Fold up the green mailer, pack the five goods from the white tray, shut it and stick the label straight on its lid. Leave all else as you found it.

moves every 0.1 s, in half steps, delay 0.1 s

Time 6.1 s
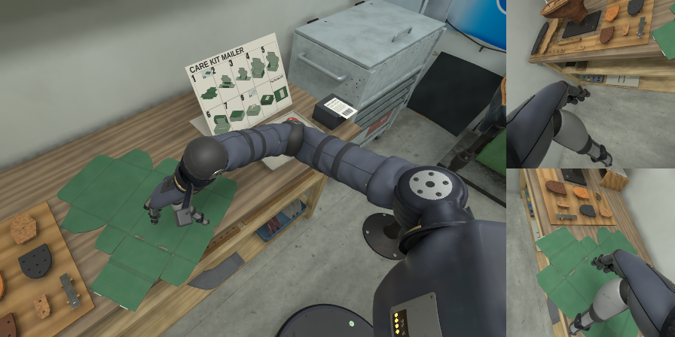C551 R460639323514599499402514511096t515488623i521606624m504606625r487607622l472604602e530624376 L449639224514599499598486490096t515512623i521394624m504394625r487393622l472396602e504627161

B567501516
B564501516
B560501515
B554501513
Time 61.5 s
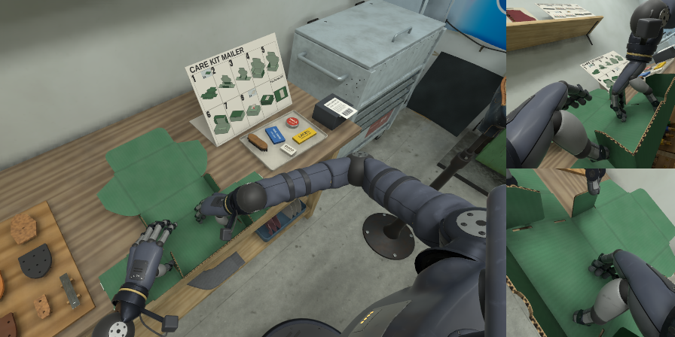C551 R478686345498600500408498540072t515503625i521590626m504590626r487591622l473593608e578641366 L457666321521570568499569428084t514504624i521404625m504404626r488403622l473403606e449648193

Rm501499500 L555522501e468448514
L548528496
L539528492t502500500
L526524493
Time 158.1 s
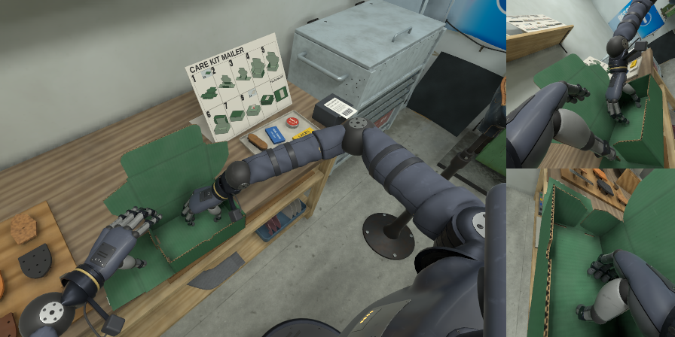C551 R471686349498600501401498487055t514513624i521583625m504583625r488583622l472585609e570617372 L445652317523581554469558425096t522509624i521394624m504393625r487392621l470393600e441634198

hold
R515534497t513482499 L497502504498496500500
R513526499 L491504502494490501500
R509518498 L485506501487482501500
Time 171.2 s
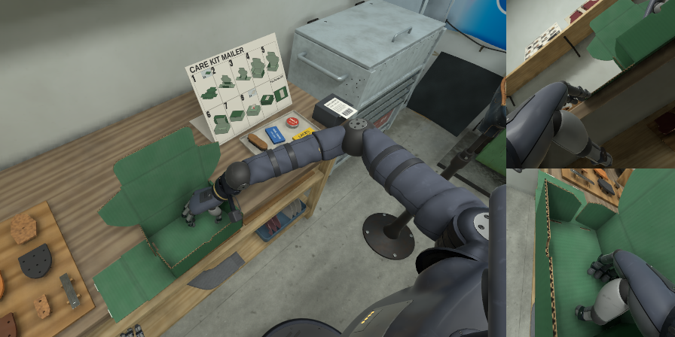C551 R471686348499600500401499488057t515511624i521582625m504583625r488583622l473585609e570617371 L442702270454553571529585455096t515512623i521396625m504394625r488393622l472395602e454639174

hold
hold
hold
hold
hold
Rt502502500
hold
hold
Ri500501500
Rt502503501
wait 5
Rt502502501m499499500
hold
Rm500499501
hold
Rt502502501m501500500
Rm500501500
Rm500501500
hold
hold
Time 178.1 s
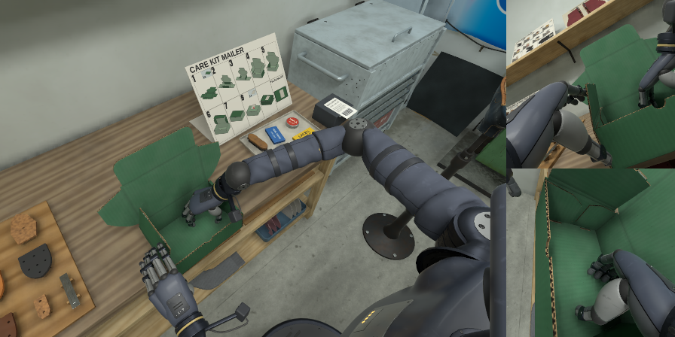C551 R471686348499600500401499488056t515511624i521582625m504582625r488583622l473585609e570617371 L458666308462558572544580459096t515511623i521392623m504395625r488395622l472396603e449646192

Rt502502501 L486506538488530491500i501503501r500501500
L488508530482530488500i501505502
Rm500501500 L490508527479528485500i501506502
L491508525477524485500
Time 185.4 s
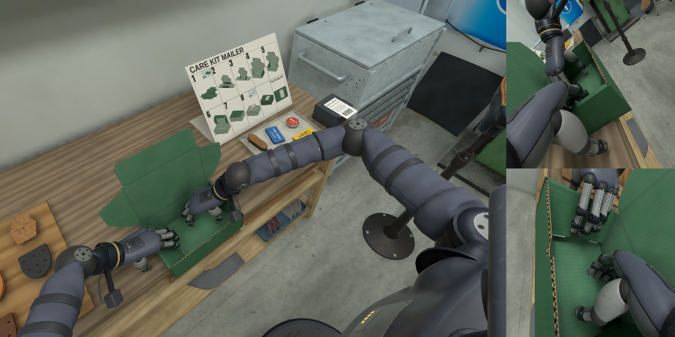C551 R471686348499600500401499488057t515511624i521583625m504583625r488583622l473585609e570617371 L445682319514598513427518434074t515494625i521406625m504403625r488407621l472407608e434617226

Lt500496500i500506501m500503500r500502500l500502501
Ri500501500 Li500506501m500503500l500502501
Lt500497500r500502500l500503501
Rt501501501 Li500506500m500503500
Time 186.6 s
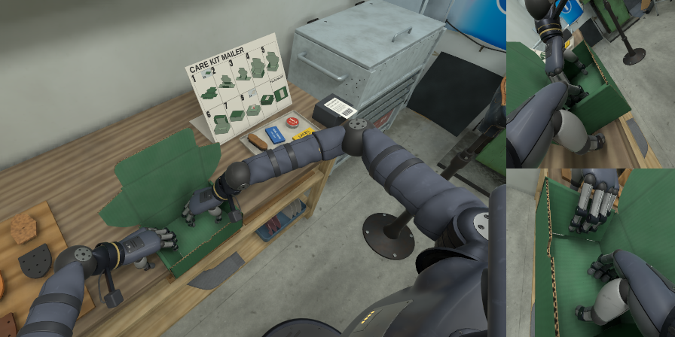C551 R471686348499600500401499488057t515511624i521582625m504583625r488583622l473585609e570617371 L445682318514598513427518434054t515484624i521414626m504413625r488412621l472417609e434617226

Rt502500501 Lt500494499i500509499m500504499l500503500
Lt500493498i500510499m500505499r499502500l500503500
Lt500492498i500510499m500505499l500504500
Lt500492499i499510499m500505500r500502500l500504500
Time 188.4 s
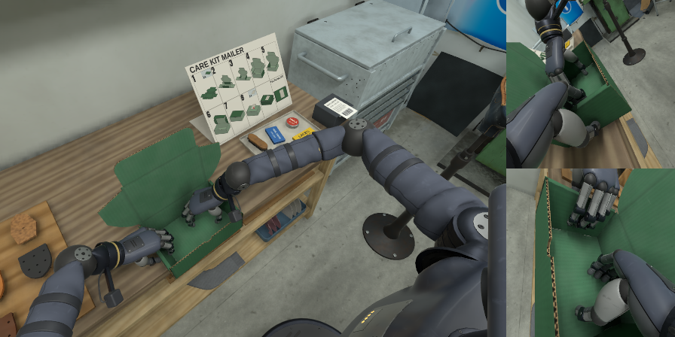C551 R471686348499600500401499488057t515511624i521582625m504583625r488583622l473585609e570617371 L445682318514598512427518434017t516463622i521431625m504430625r487426621l472432610e434617226

Ri500501500 Lt502480492i499518495m500508498r500503500l501503499
Lt502480491i499519494m500508498r500504500
Rt502501501 L495494503t502479490i500519494m500508498
Rm500500501 Lt503478490i500519494m500508498r500504499l500502500
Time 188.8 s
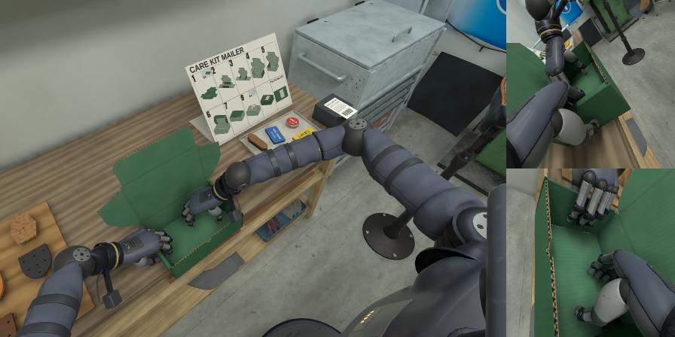C551 R471686348499600500401499488057t515510624i521582625m504583625r488583622l473585609e570617372 L445682318513598512427518434010t516460621i520435625m504434624r488430621l473433609e434617226

Rt502502501 Lt503477489r500504499
Lt503477488i499514495m500507498
Lt503476488i499517494r500502500l500501500
Lr500502500
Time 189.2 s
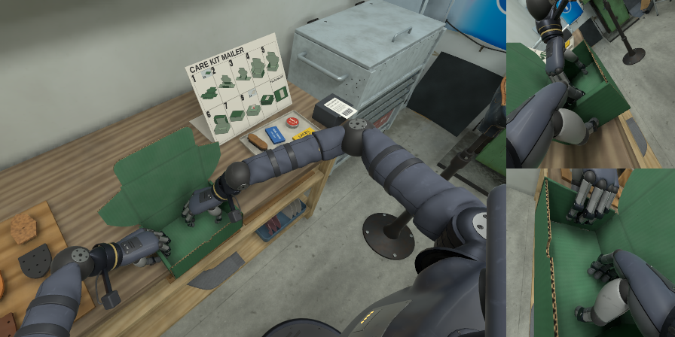C551 R471686348499600500401499488058t515510624i521583625m504582625r488583622l473585609e570617372 L445682318513598512427518434004t516457621i521439624m504438624r488434620l472435609e434617225

Rt502503501 L501498506498500502500t503475487m500507498l500502500
L501504506495500505500t503474486i499518493r500502500
Rt502504501 L502508509492500509500
L504514509490500510500
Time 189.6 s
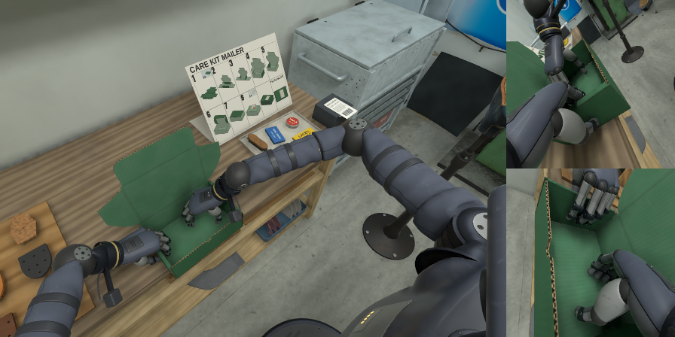C551 R471686348499600500401499488058t515510624i521583625m504582625r488583622l473585609e570617372 L445682318511599510427515434003t516458621i521440625m504439624r488436620l472436609e434616226

L504520511490500510500r500502500l500501500
L504524511490500508500
L504524509493500505500i499517494r500502500l500502500
Rt503503501 Li499518493m501507497r500502500
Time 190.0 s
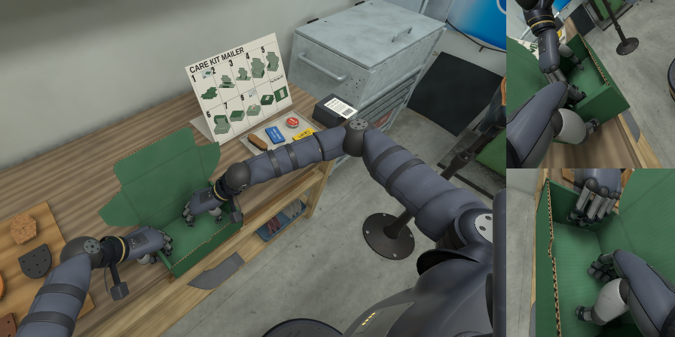C551 R471686347499600501401499488057t514511624i521583625m504583626r488583622l473585609e570617372 L445682318504600505426506433003t517459622i521441625m504440624r488438620l472437609e434613229

hold
Lt503473486r500502500l500502500
Rm500500499
Rt504503500
L496506507498500500500m500506498r500503499l501502500
hold
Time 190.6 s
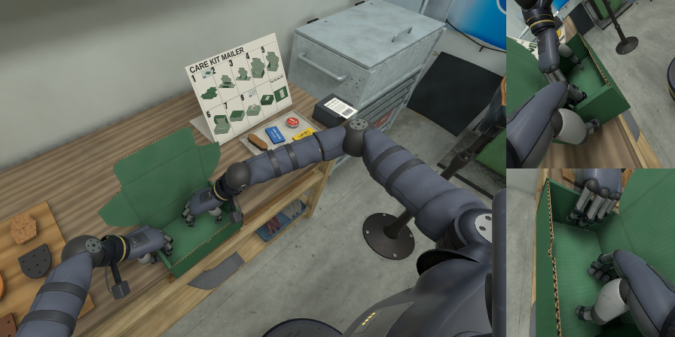C551 R471686347499600501401499488057t514511624i521583625m504583625r488583622l473585609e570617371 L445682318504600504426506433003t517459622i522442625m505440623r487440621l472439609e434613229

Rt504502501
hold
hold
L497504505l499502499
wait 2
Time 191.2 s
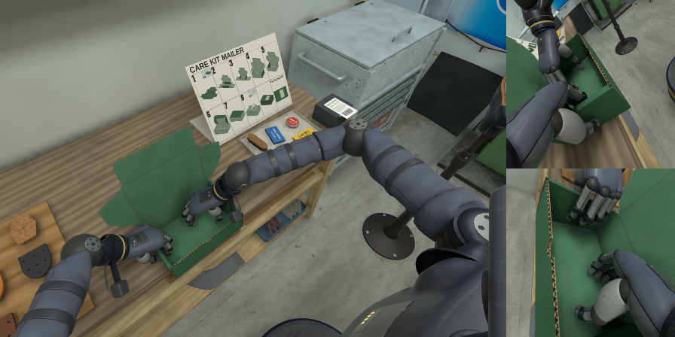C551 R471686348499600500401499488057t515511624i521583625m504583625r488583622l473585609e570617371 L445681318504600504426505433003t517460622i522441625m505440624r487440621l472440609e434613229

hold
Lt501482492i498510496m500504498r500501500l500501500
Lt500497499i500502500m500501500l500501500
Lt500501500i500499500m500499500r500499500l500499500
Lt500502500i501498500m500497500r500497500l500497500
Lt500502500i500496500m500496500r500496500l500496500
Lt499507500i500494500m500493500r500493500l500492500
Lt498513501i500492500m500493501r500493500l500491500
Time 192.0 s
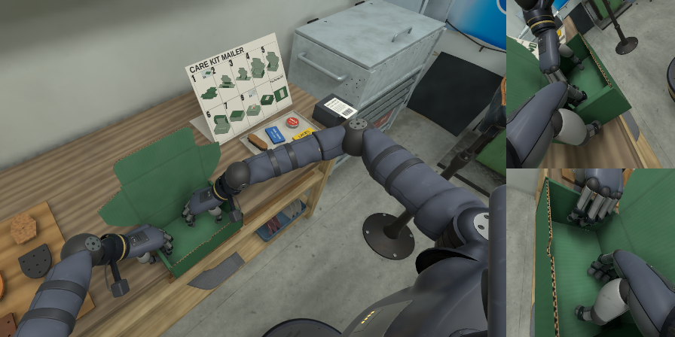C551 R471686348499600500401499488057t515511624i521583625m504583625r488583622l473585609e570617371 L445681319504600504426505433010t517463623i522439625m504438624r487437621l472437609e434613229

Li499494500l500493500
hold
hold
L500500502i500499500m500499500r500499501l500499500
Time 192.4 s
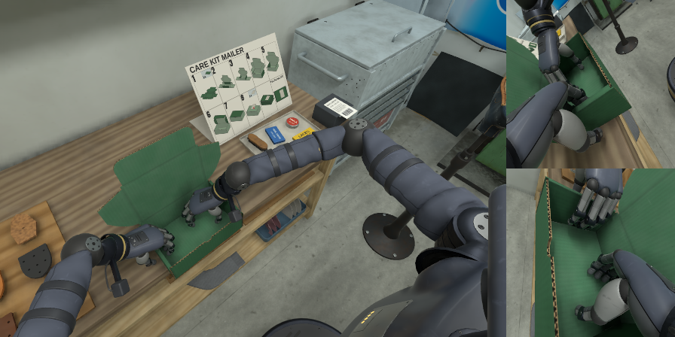C551 R471686348499600500401499488057t515511624i521583625m504583625r488583622l473585609e570617371 L445682319504600504426505433029t515475624i521431625m504431625r487430621l472428609e434613229

L504494503
L503476507498500502500t500501500i500499500m500499500r500499500l500499500
L496446507495500503500
L492428509495500503500
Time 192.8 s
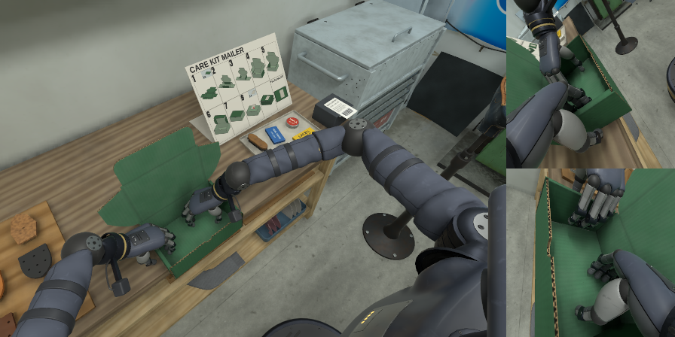C551 R471686348499600500401499488057t515511624i521583625m504583625r488583622l473585609e570617371 L446679319503600503426504433031t515476624i521430625m504430625r487429622l472427609e433611229

L492434509495500505500e497456504
Rt502502501 L489452502
L483474494498500502500
L478494489
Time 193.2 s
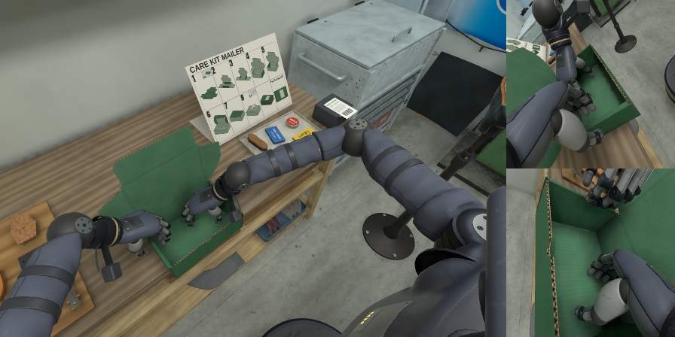C551 R471686348499600500401499488057t515511624i521583625m504583625r488583622l473585609e570618372 L444665319500600500426500433032t515477624i521430625m504430625r487429621l472427609e433603229

L480510490
L485520493
L492528498
L495530503
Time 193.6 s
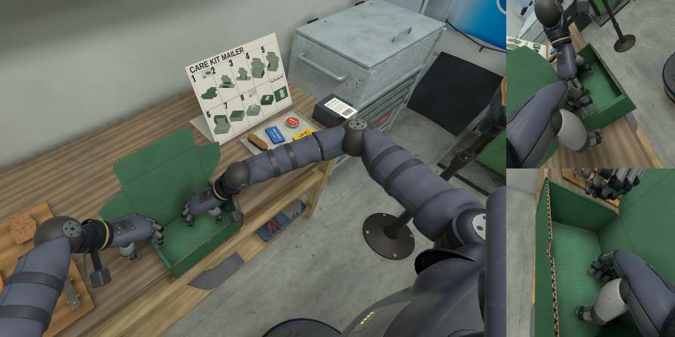C551 R471686348499600500401499488057t515511625i521583625m504583625r488583622l473585609e570618372 L441665316500600500426500433032t515477624i521430625m504430625r487429621l472427609e433603227

L497530505
Rt503502500 L495534503t500501501i500499501m499498501
L494534501
Rt504500500 Li500496501m499495502
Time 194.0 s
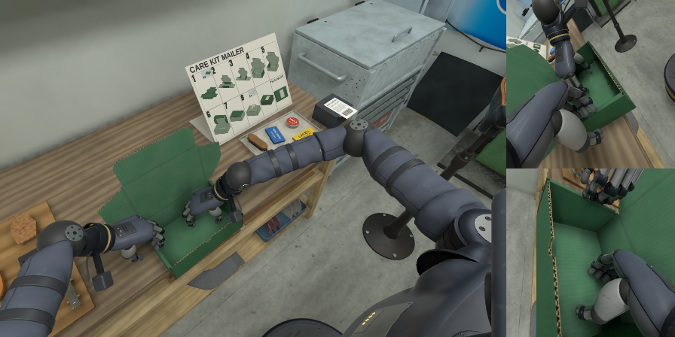C551 R472686347499600500401499488056t514512625i521583625m504583625r488583622l473585609e570618372 L441667317500600502426501432030t515477624i521432624m504432623r487429621l472427609e433605227

Li500495502m499494503
hold
R501528504t504500501 L494528501i500495502m499493504
R501508504 L494520501i500495502
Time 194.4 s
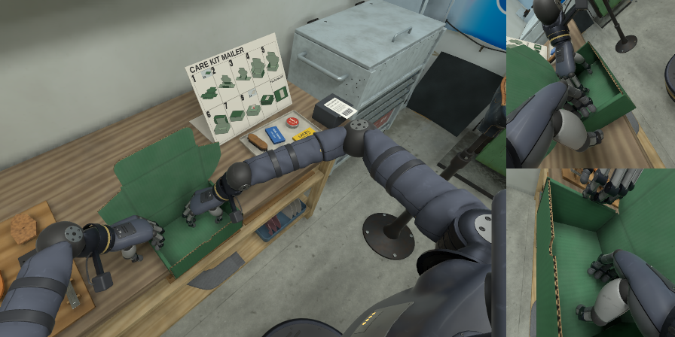C551 R472686348499600500401499488056t514512624i521583625m504583625r488583622l473585609e570618372 L441667317500600502426502433031t515478625i521431625m504432624r487429621l472427609e433606226

R499478504t504499501i500499500e514506503 L494508501i500495501m500493503e501488504
R500438502e514464509 L494494501i500495501m500493503
R505414505500496502500t499502500r500498500l500498500 L498486502
R516424510500488500500t498508499i500496500m500498500 L504486503498496502500i500501500
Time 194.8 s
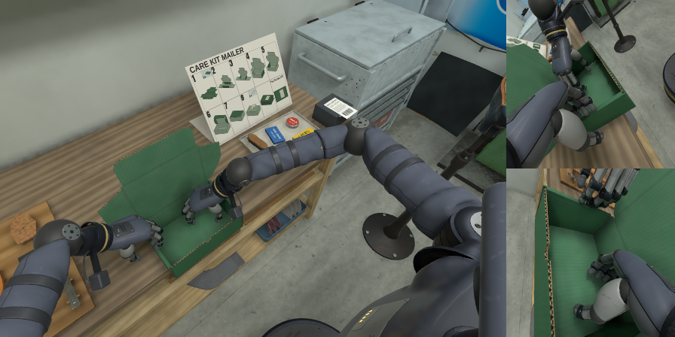C551 R472680348499600500401499488056t518512625i521583625m504583625r488583622l473585609e572615373 L440666317500600501426501433036t515478625i521427626m504427626r487429621l472427609e433604226

R527442516500480500500t497504500i500495500m500495501r500495500l500495500 L507492508498492502500t500499500i500503499m500504499
R537456526500474500500 L509500516500486500500i500504499m500505498
R544462532500468498500t499503500i500495500m500495500r500495500l500494500 L510504519500484500500m500505498
R546468534498466498500i500495500m500495500r500495500 L511506517500484500500
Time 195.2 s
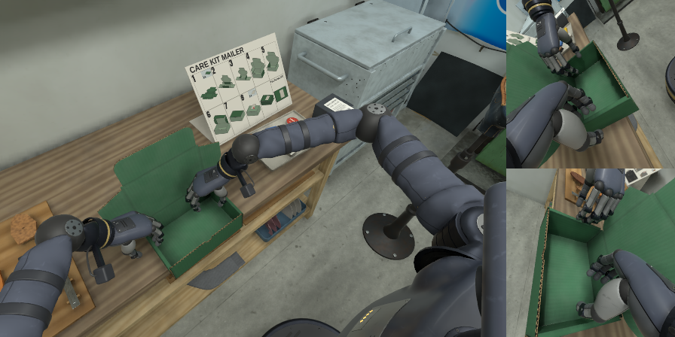C551 R477666352498600500403498474047t515516625i521578625m504579626r488579622l473581609e578608375 L441664318500600500430500428034t515477625i521429626m504428626r487429621l472427609e433602227

R539478531498468498500t500508499m500497500r500494500l500495500 L508506512500486500500
R524496523500474498500t500501500r500498500l500498500 L506510509500490500500
R509516514500480500500t500503500i500496500m500495500r500496500l500496500 L505520507
R502538509500486500500t500508499i500495499m500496499 L502536502500498500500
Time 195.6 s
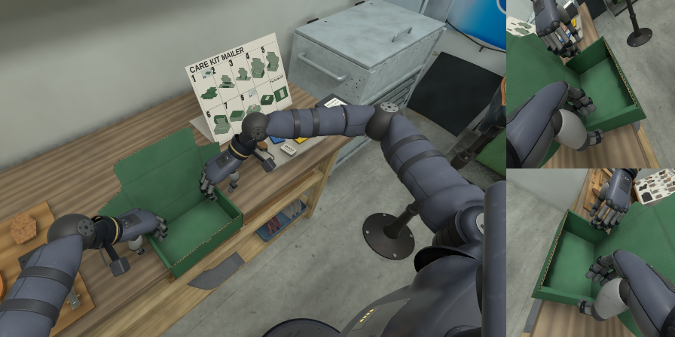C551 R485661358500600500412500453037t515522624i521573625m504575626r488573622l473575609e584609376 L443666321500600499438499421032t515477625i521430626m504430625r487429621l472427609e433602228

R499550506500492498500t500500501i500499500m500498500r500498500 L500540500
R496552499t500506499i500496500m500498500e491518496 L502534500
R493542494t500498500i500500501m500499500 L505524505
R487522493 L510512512
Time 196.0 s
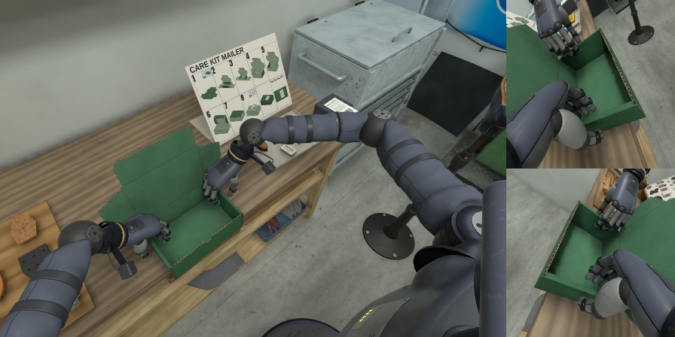C551 R485671359500600500415500447030t515525624i521570625m504571625r488571622l473572609e582614375 L444673322500600499439499421032t515477625i521430626m504430625r487429621l472427609e433606229

R479508502 L505504524
R469502520500498502500 L487500534e507498536
R463500539 L471500543502498500500
R459502549 L463500551t500497499
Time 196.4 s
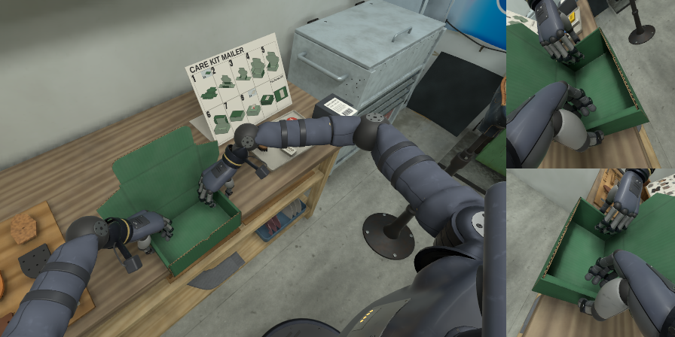C551 R481674360500600500416500446032t515522624i521569626m504570625r488571622l473572609e578616374 L444675326500600499439499421034t515479625i521430626m504430625r487429621l472427609e434607234

R461502549t500502500 L463502549t500496499
R467500542500498500500 L468500544
R469500539t500503500 L473500539500498500500t500495499
R472500535 L474500535
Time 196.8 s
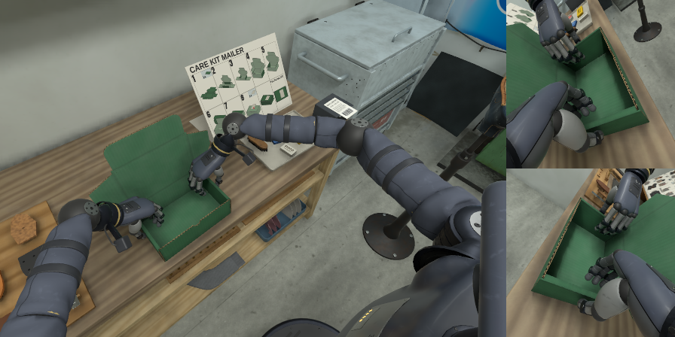C551 R473674371500600499416499445033t515521624i521569626m504570625r488571622l473572609e568617371 L435675337500600500440500420033t515478624i521430626m504430625r487429621l472427609e437610245

R479500530t500504500 L476500526t501495499
R495496525t500505500e485490495 L480496506
R508486520 L483484492
R510464512502500500500 L488462491t500498500e494476491
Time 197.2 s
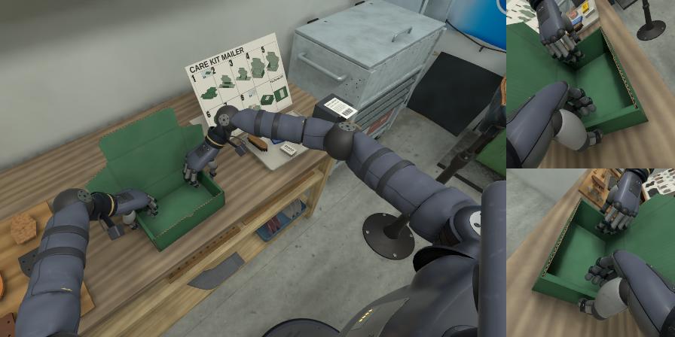C551 R469674378500600499416499445031t515524625i521569626m504570625r488571622l473572609e561617368 L430675342500600499440500420030t515476624i521430626m504430625r487429621l472427609e441612252

R505450503t500499500 L495448495t500502501e493466492
R502444500t500498500 L500448498
R509454504500502500500t500497500i500501500m500501501r500501500l500501500 L501458496498498500500t500503500m500499500
R529472510500508498500 L504476491498490498500
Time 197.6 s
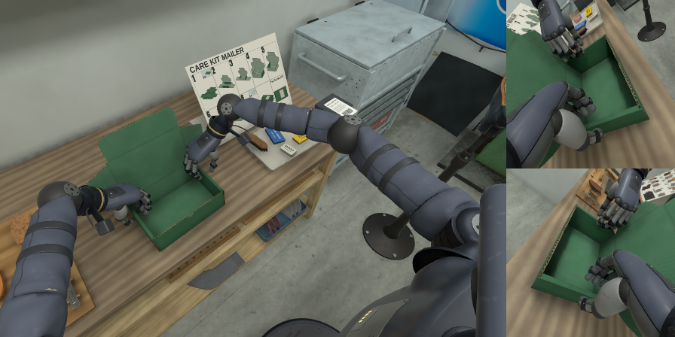C551 R470664379500600500416500445030t515525625i521569626m504570625r488571622l473572609e562613369 L429665341500600500440500420030t515476624i521430626m504430625r487429621l472427609e439606251

R552484517500514498500t500497500i500503500m500502500r500502500l500503500 L508488481501482494500t500503500i500498500m500498500r500498500l500498500
R575484524499522496500e588482527 L516492473502474492500
R590482527499528496500t500497500i500503500m500503500r500503500l500503500e599476527 L522490466500468490500t500503500i500497500m500497500r500497500l500497500
R598480529499528496500e604480520 L522488462501466488500t500502500m500498500
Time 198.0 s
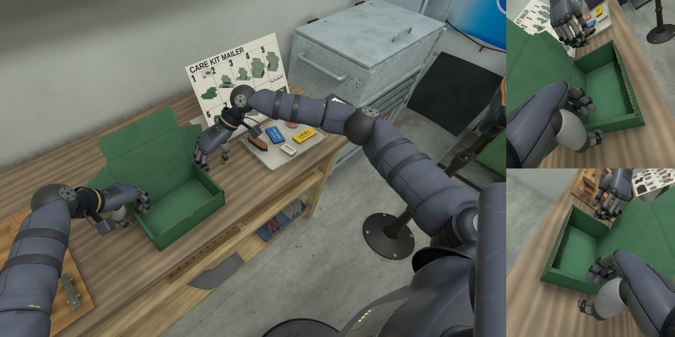C551 R480659383502600500411501454035t515522625i521572626m504572625r488573622l473575609e575609374 L431661337504600500451502413035t515478624i521428626m504428625r487427621l472425609e436603243

R600482529501528496500t500496500i500503500m500504500r500503500l500503500e606480512 L520490461501466486500t500503500i500497500m500497500r500497500l500497500
R596480530501530496500 L520490463501466488500
R596480530499530496500t500496500i500503500m500503500r500503500l500503500 L520490463501466488500t500503500i500497500m500497500r500497500l500497500
R600482531499528496500 L520488463501466488500
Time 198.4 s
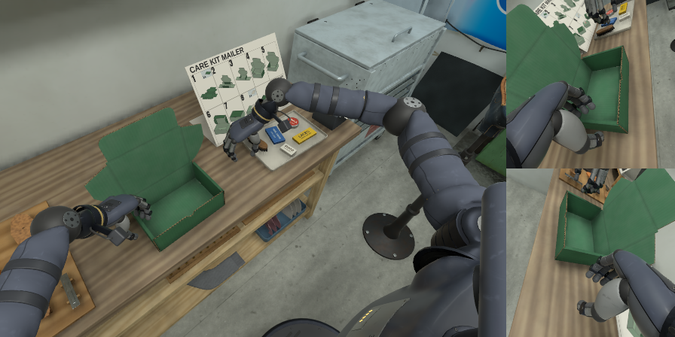C551 R502655390504600500403504475042t515518625i521575626m504576626r488576622l473578609e599605377 L436659329512599502476505403041t515481624i521425626m504425625r487424621l472422609e433598228

R600482531499528494500t500497500i500503500m500503500r500504500l500503500 L520488461499466487500t500503500i500497500m500497500r500497500l500497500
R598478531499528494500 L522490462499466487500e503466449
R596478530499528494500t500497500i500504500m500504500r500503500l500504500 L522490464501466488500t500503500i500497500m500497500r500497500l500497500e505462456
R596480530501528496500r500502500 L520490463501466488500
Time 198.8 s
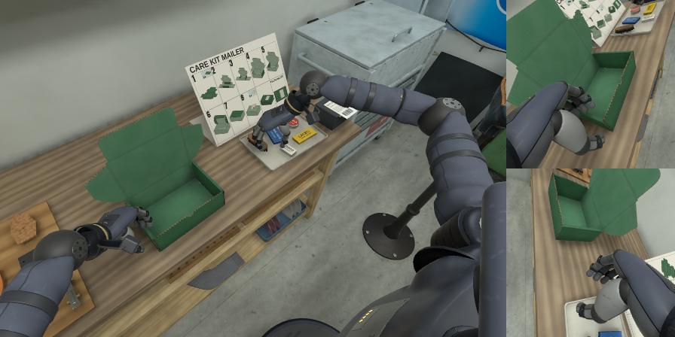C551 R524650396507600498400507497049t515515625i521578626m504579626r488580622l472581609e619602374 L440656321520598507502506400047t515484624i521422626m504422625r487421621l472419609e433592216

R598482531501528496500t500496500i500504500m500503500r500503500l500503500 L520490461501466488500t500503500i500497500m500497500r500497500l500498500
R598482531499530494500l500502500 L522490462499466487500e508486455
R596480530499530494500t501496500i500503500m500503500r500503500l500502500 L524490464499466485500t500503500i500497500m500497500r501497500l500497500e506502454
R596480530501528494500l500502500 L522490464499466485500l500498500e506512454
